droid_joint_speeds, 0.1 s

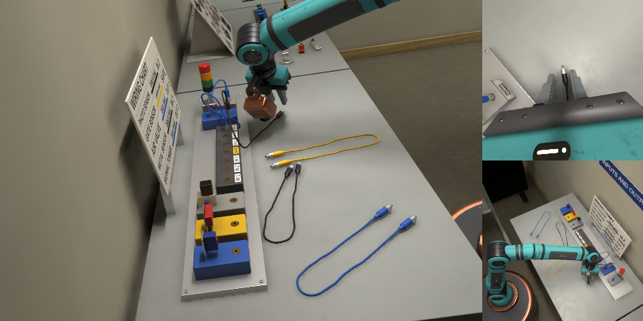R joints 39 11 100 -29 75 -72, 518 -507 55, -35 -32 -88, -67 74 0, 27. Camera 1005 703 627, -24 -83 -50, -93 35 -14

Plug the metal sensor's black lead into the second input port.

[0.00, 0.01, 0.02, 0.00, -0.02, 0.01, 0.75]
